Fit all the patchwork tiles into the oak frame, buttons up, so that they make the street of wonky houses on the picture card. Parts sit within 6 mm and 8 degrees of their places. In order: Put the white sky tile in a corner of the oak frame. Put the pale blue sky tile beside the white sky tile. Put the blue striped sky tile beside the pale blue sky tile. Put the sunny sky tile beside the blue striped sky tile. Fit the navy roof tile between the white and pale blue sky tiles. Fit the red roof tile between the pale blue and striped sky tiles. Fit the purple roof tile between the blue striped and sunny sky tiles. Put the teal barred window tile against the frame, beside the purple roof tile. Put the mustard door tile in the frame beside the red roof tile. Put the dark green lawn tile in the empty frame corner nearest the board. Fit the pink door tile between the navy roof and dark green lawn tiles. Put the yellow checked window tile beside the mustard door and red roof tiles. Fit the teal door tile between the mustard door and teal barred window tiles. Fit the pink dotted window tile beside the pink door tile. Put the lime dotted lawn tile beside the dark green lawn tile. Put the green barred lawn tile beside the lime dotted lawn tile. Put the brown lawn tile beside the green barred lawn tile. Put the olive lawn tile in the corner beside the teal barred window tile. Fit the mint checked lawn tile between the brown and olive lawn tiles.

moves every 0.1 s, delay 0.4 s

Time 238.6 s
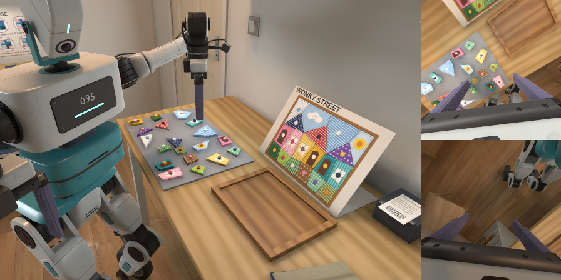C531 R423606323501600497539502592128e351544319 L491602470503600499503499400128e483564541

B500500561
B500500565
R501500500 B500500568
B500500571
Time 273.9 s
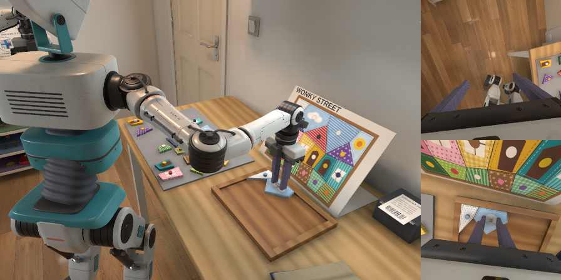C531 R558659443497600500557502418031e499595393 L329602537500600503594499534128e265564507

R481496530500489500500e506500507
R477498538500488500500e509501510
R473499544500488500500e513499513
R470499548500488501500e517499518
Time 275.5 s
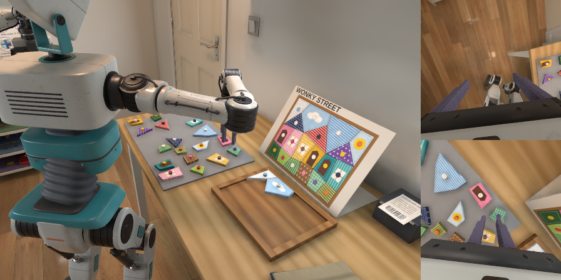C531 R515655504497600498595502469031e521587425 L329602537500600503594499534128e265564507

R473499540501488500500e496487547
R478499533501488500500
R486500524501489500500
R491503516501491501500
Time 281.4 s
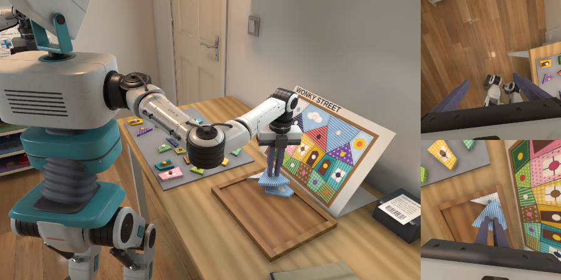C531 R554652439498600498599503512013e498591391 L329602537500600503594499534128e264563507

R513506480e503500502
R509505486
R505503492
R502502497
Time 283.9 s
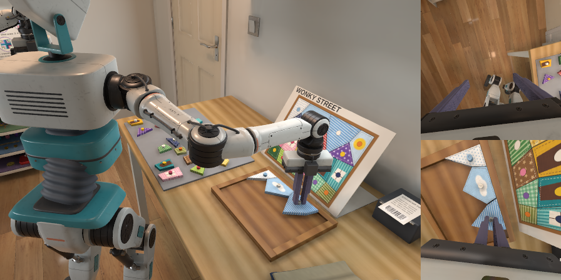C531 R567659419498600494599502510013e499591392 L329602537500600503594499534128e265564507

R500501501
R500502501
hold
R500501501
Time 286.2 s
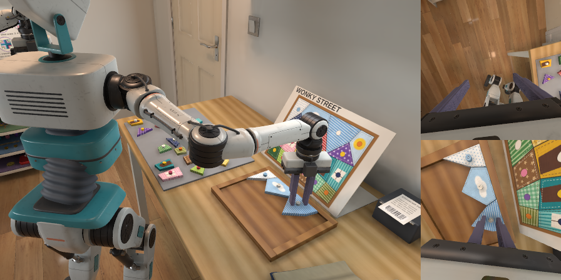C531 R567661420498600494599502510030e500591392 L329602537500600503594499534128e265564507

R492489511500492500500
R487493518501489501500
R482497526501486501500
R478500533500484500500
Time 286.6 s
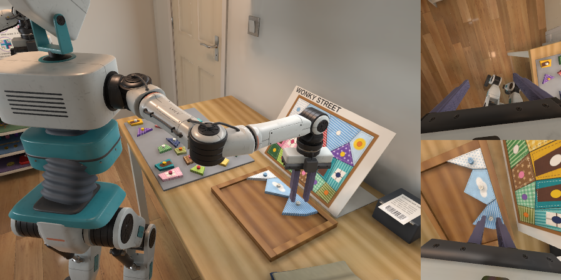C531 R567656421499600494599502512030e499589392 L329602537500600503594499534128e265564507

R473501538500484500500e498503499
R469500540501484501500e500505501
R468500541501484501500e502503502
R468501541501484501500e505501504
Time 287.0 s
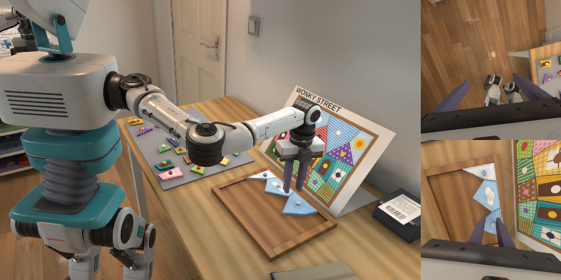C531 R561653428499600495596502527030e498589391 L329602537500600503594499534128e265564507

R468501541501484501500e508501507
R467500539501484501500e510500510
R466499538500484501500e511499510
R466498537500484501500e514499514
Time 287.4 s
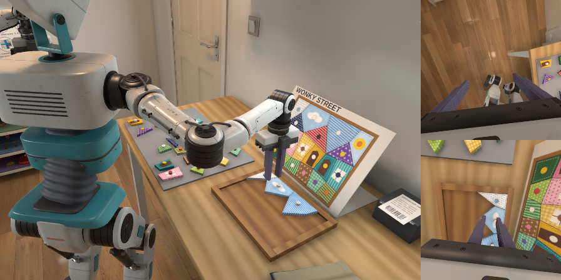C531 R548653444501600495586502550030e498590391 L329602537500600503594499534128e265564507

R466498538501485501500e516499518
R466499539501485501500e518498521
R465500539501484501500e520497525
R465501538501484501500e521496530
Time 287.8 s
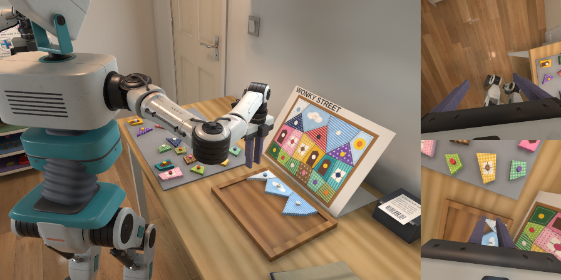C531 R533653461502600495572502570030e502590395 L329602537500600503594499534128e265564507

R464503536501484501500e520494532
R463504535500484501500e520494535
R464502534501484501500
R466500533501484501500
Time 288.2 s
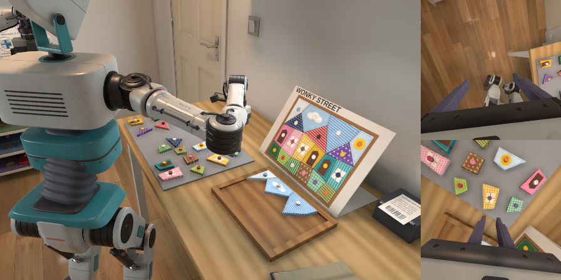C531 R516653479502600496550502586030e513588408 L329602537500600503594499534128e265564507

R468500529501484501500
R472500524500484501500
R480501518500486501500
R488503512501489501500
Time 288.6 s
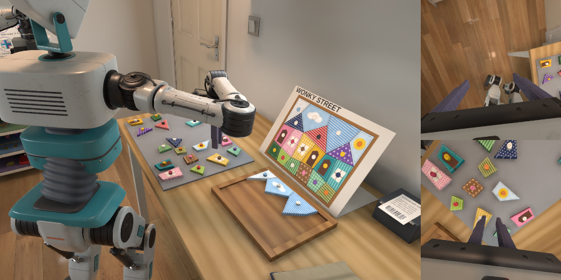C531 R503654492503600497531502595030e519585420 L329602537500600503594499534128e264563507

R493508506501491501500
R497513503501494500500
R499515501
R500515500
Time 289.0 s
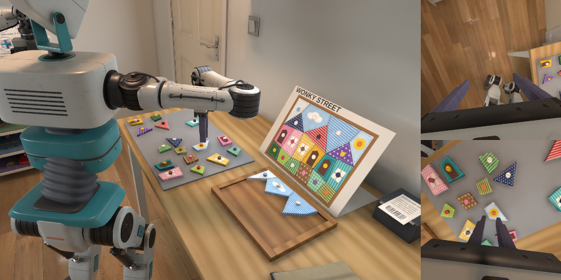C531 R490654503503600497505503600030e524581438 L329602537500600503594499534128e264563507

R501512500500500500500
R501509500
hold
hold
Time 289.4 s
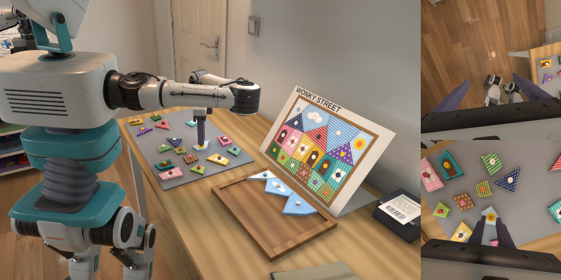C531 R489660504503600498498502600030e524581440 L329602537500600503594499534128e264563507

hold
R500500500500500500470
hold
hold
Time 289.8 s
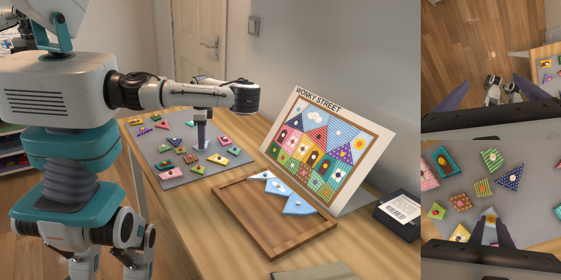C531 R489663504503600498498502600030e524581440 L329602537500600503594499534128e264563507

hold
hold
hold
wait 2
R499492499
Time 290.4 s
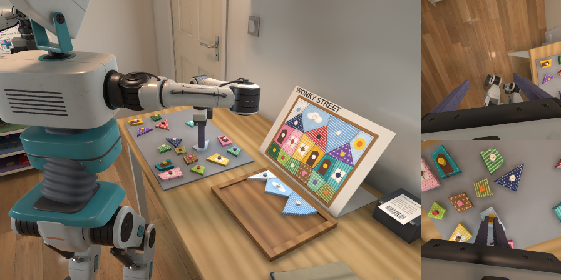C531 R489663504503600498498502600012e524581440 L329602537500600503594499534128e264563507

R498485499
R500481498500504500500
R503481498500509500500e499504493
R506484496500514500500
R509488492499517500500
R513493488500519500500
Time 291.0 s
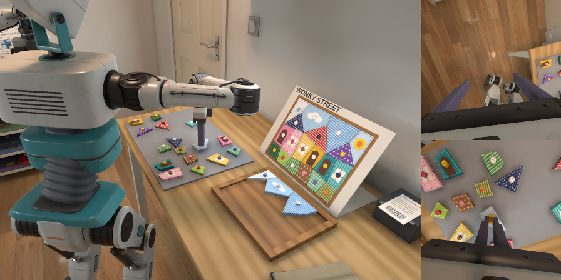C531 R489659503503600498499502600012e524581438 L329602537500600503594499534128e264563507

R516497485500520500500
R519498482500519500500
R521499480499519500500
R522499479500519500500e489509472
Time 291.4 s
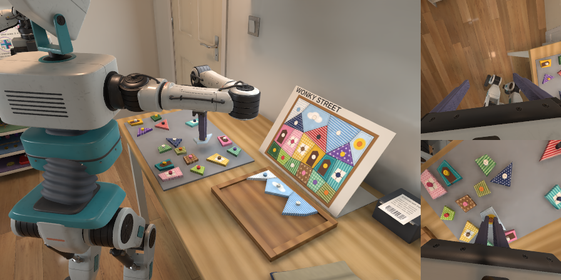C531 R492652501502600497521502598012e523583432 L329602537500600503594499534128e265564507

R523499478500519500500e487510472
R523499478500519500500
R522500479499519499500
R521501478499519499500
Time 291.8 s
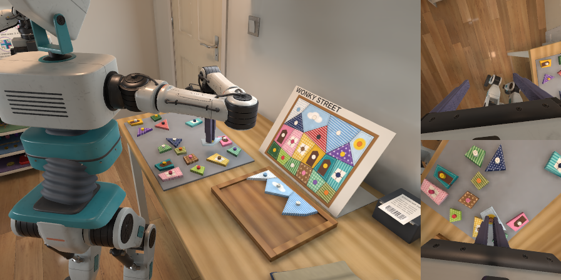C531 R499651495501600497546502589012e520585423 L329602537500600503594499534128e265564507

R522500478500519500500
R522500478500519500500
R522500479499519499500e489505484
R522500479499519499500e489506486
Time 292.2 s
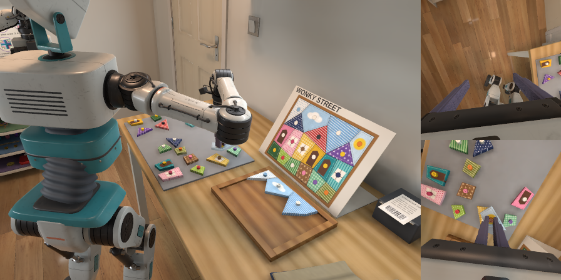C531 R508651486500600497570502572012e515588411 L329602537500600503594499534128e264563507

R521501478500519500500e488504486
R519501478500519500500e488502486
R519501478500519500500e489503488
R519500479500520499500e490502490
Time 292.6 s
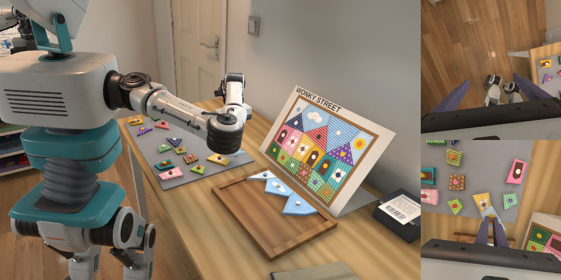C531 R519651476499600497589502545012e508590401 L329602537500600503594499534128e264564507

R517499479499520499500e491502491
R518500478499519500500
R519501477500519500500
R519501476500519500500
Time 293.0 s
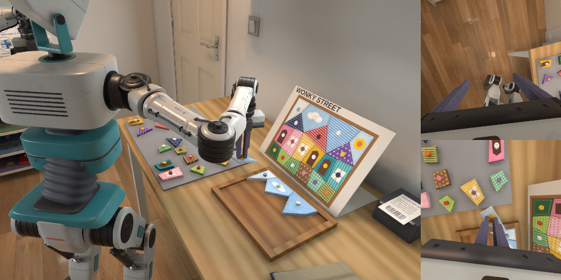C531 R527651468498600498598502521012e504591397 L329602537500600503594499534128e264564507

R519501476500519499500
R518501477499519499500e494503495
R518500478499519500500e496504497
R519500478500519500500e496502497
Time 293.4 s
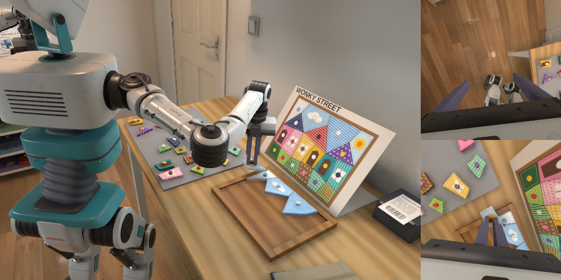C531 R536651459497600498600503491012e500592393 L329602537500600503594499534128e264563507

R519500476500519499500e496500497
R519501476500519499500e498500498
R519501477500519500500e499500499
R518500476499519500500
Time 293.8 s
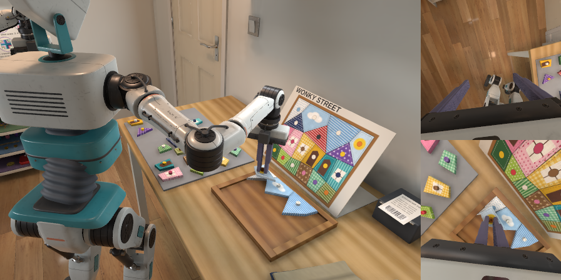C531 R546652448496600499591503459012e497593391 L329602537500600503594499534128e265564507

R517500476499519499500
R516500475499519499500
R516499475500519500500e501501501
R516498475500519500500e502502502
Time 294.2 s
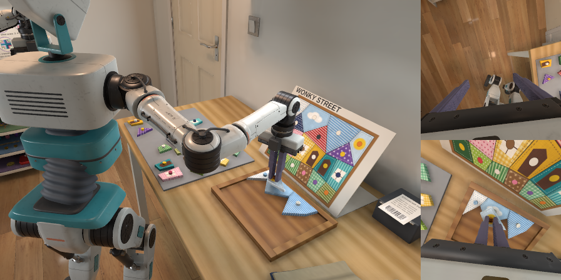C531 R554652440496600500578503437012e496593390 L329602537500600503594499534128e265564507

R516499475499519499500e502500502
R516500474499519499500e503498502
R516502474500519500500e504499503
R516504474500519500500
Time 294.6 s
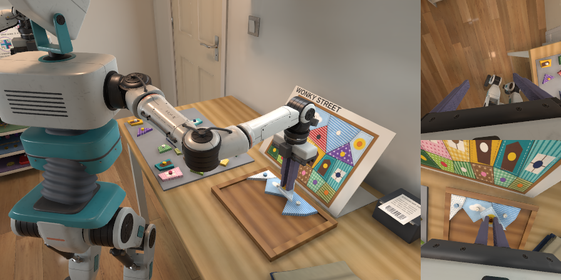C531 R562652429496600501556503417012e497592390 L329602537500600503594499534128e264564507

R516505476499519499500
R514506480499519499500
R512507484499519499500
R508506488499516500500
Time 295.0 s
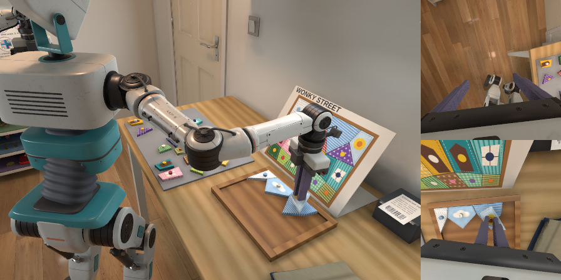C531 R571652416496600502526503403012e499592392 L329602537500600503594499534128e265564507

R505505491500512500500
R503503496500506499500
hold
hold
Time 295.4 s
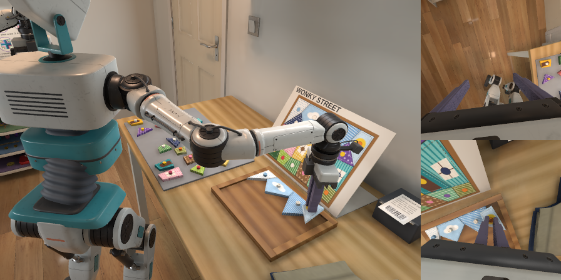C531 R577655408497600502500502400012e501591394 L329602537500600503594499534128e265564507

hold
hold
hold
hold
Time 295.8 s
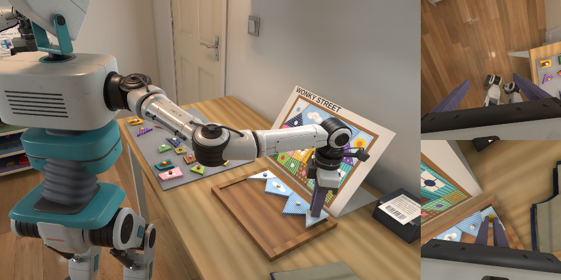C531 R578656405498600502489502401012e502592395 L329602537500600503594499534128e265564507

hold
R500501500500501500500
R500503500
R501505500
R501506500
R500505501
R500504501
R500504500e500505501
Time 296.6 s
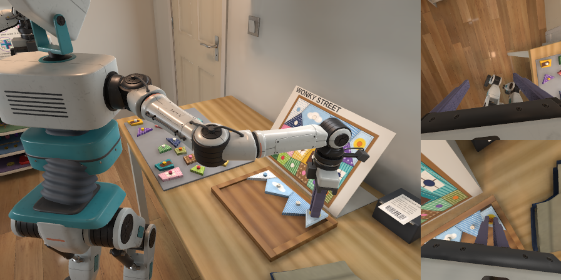C531 R578657405498600502488502401012e502592395 L329602537500600503594499534128e265564507

R500505500e501505502
R500504500e501503501
R501504500
R501503500
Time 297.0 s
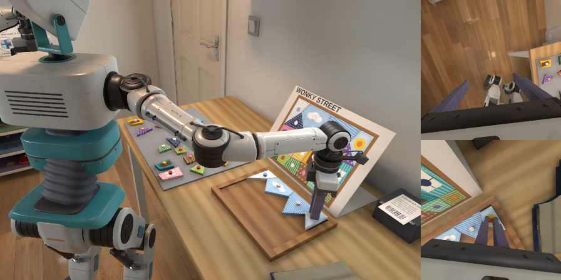C531 R579659406498600502488502401012e502593395 L329602537500600503594499534128e265564507

R501502500
R502501500
R502501501
hold
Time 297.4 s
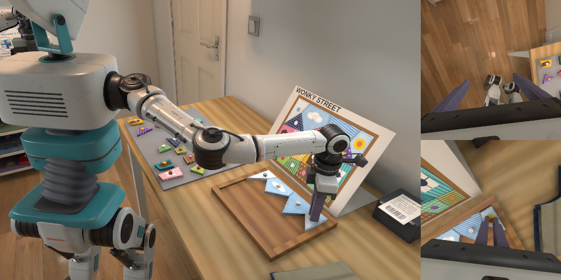C531 R579661406498600502488502401012e502594395 L329602537500600503594499534128e265564507

R501501500
hold
R500501500
hold
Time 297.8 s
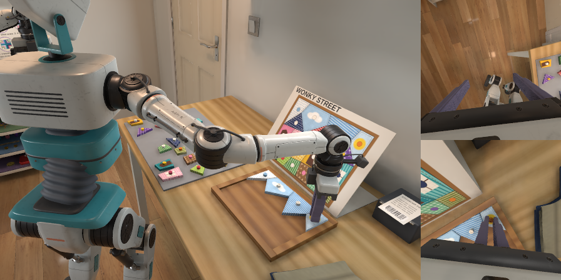C531 R579661406498600502488502401012e503594396 L329602537500600503594499534128e265564507

hold
hold
hold
hold
hold
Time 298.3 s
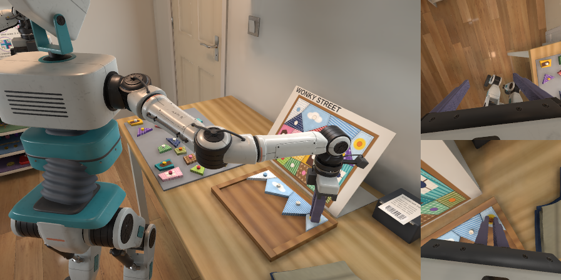C531 R579662406498600502488502401012e503594396 L329602537500600503594499534128e265564507

hold
hold
R500500500500500500518
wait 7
R500494501
R500488502
R499485503500498500500
R498486506500496500500
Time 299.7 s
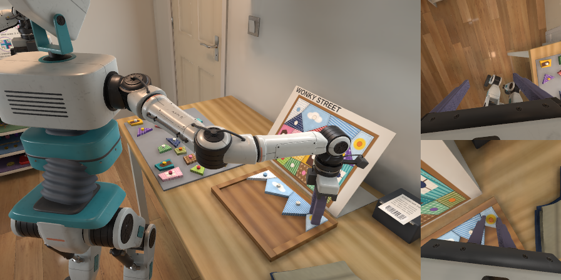C531 R580662406498600502488502401030e503594396 L329602537500600503594499534128e265564507

R496490514500493501500
R494495523500489501500
R490497532500487500500e498504499
R486498538500486500500e497506498
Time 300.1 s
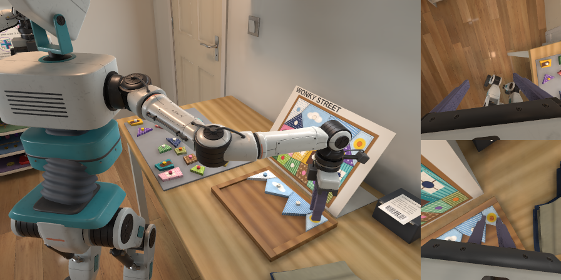C531 R579657407498600502489502401030e503593396 L329602537500600503594499534128e265564507

R481499543501486500500e497505498
R477499546500486501500e498504499
R476500547500485501500e501503502
R476502547501485501500e503503504
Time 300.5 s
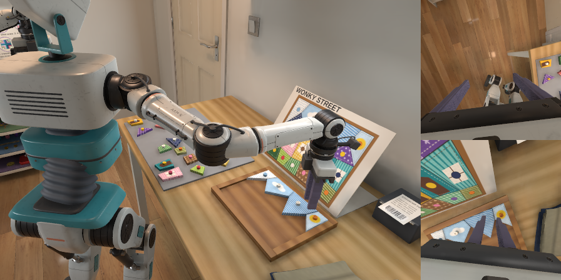C531 R576654416497600501505501400030e502592395 L329602537500600503594499534128e265564507

R474502545501486501500e503502504
R471502543501486500500e504502504
R469501543501485500500e505502506
R469501543500485501500e508501509
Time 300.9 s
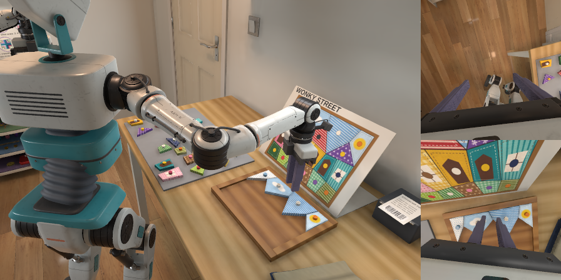C531 R566654436497600500526501404030e502594395 L329602537500600503594499534128e265564507

R468501542500486501500e510499511
R466501540501486501500e510499511
R464499539501486501500e511498513
R462499538501486501500e513497516
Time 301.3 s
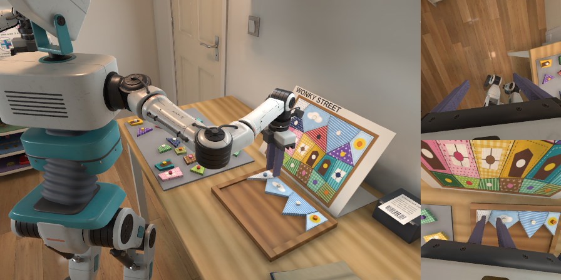C531 R551655458498600500550501413030e504594398 L329602537500600503594499534128e265563507

R460500538501485501500e514495519
R460501536500485501500e516495522
R460500535500486500500e517493525
R459501532500486500500e516493527
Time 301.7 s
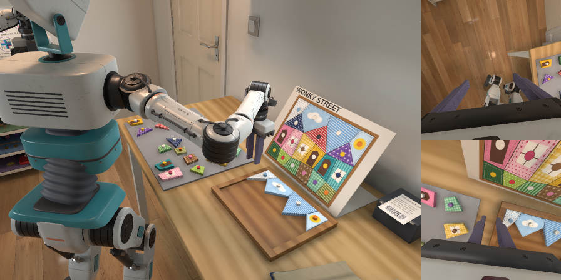C531 R537655473497600499565501424030e508594402 L329602537500600503594499534128e265564507

R458498531501485501500e515490530
R457497530501485501500e515488534
R455497528501486501500e515487538
R454499526500486501500
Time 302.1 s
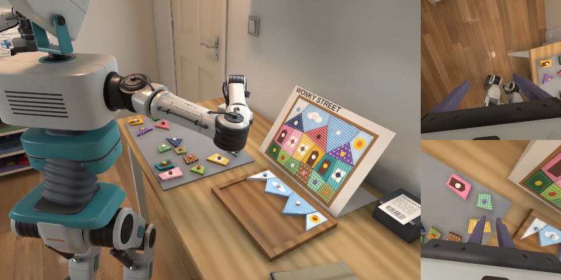C531 R517655491498600498582501443030e517590416 L329602537500600503594499534128e265564507

R453500524500485501500
R455500524501485501500
R454501521500486501500e503483552
R453501519500486501500e498481554
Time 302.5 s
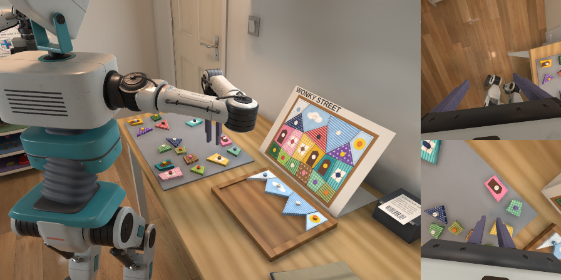C531 R499654502498600498592501460030e522586428 L329602537500600503594499534128e265564507

R457501516501485501500e494484549
R464500513501486501500
R473500509501488501500
R482502505500489501500
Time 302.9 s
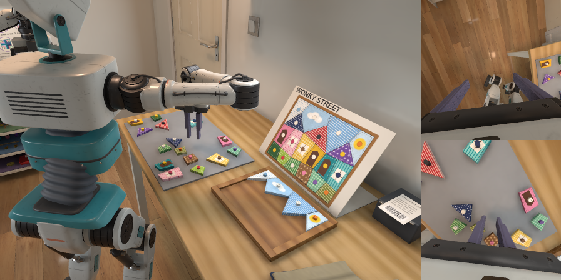C531 R478654512498600497598501481030e525579450 L329602537500600503594499534128e265564507

R490507503500492500500
R497512501500495500500
R500514500
R501514500
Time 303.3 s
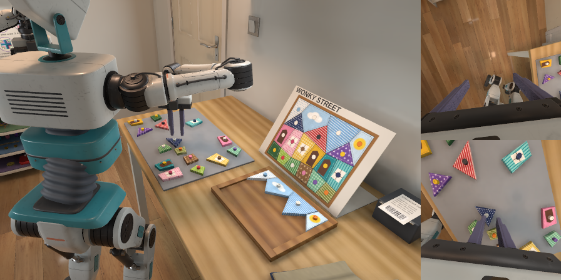C531 R462655517498600497600502502030e522574469 L329602537500600503594499534128e265564507

R501511501
R501506501
R500503500
hold
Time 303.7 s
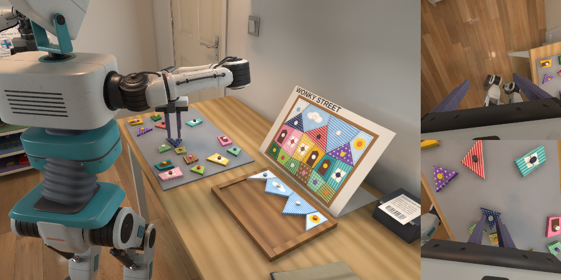C531 R459659517499600497599502511030e521575473 L329602537500600503594499534128e265564507

R500500500
hold
R500500500500500500470
hold
